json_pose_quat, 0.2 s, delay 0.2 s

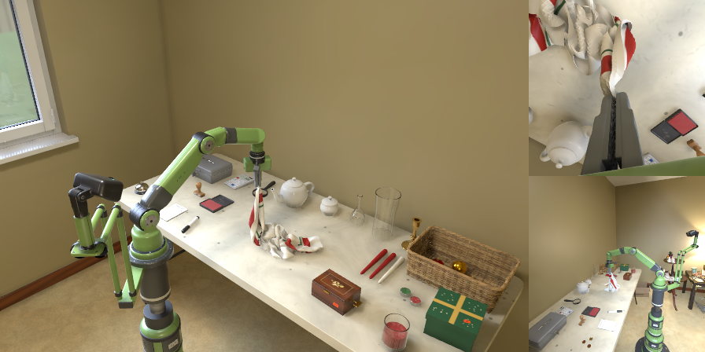R 399 357 253, 1 1 -100, -98 -20 -1, 3. Camera 363 -1301 1153, 3 89 -45, 100 -4 0
{"arm": {"position": [0.399, 0.357, 0.253], "rotation": [0.005, -0.774, 0.633, 0.000], "gripper": 0.003}}

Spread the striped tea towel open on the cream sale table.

{"arm": {"position": [0.421, 0.345, 0.352], "rotation": [0.060, -0.805, 0.590, -0.028], "gripper": 0.004}}
